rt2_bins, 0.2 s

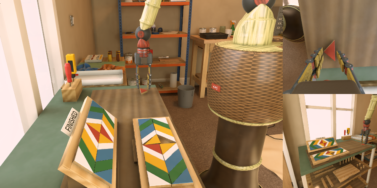R 451 -300 58, 0 1 -100, 97 -25 0, 43. Base. Camera 837 759 445, -31 -88 -37, -94 34 -1

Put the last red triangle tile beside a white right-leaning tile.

0 128 128 128 128 128 128 171 128 128 128
